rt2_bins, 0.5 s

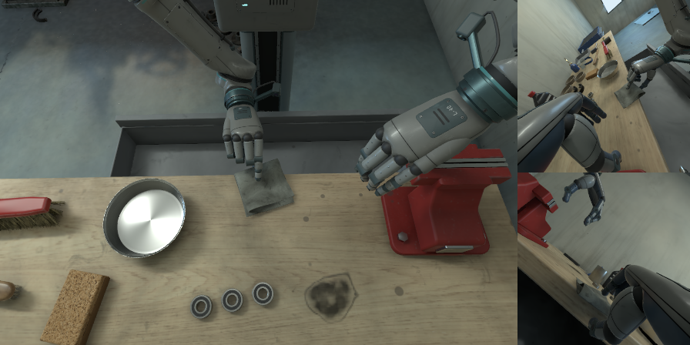R 544 -10 910, 71 12 -70, 69 13 72, 24, tips 15 18 122, 15 77 123, 6 36 86, -8 31 78, -18 32 70. L 597 191 1051, 0 0 -100, -38 93 0, 60, tips 15 -10 122, 21 -85 123, 4 -85 123, -13 -85 119, -28 -87 105. Camera 804 21 1438, -43 -5 -90, -3 100 -4

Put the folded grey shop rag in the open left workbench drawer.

0 133 129 135 128 128 128 237 128 138 128 128 120 128 128 128 128 128 128 128 128 128 128 128 128 128 128 128 128 91 128 128 128 128 128 128 128 128 128 128 128 128 128 128 128
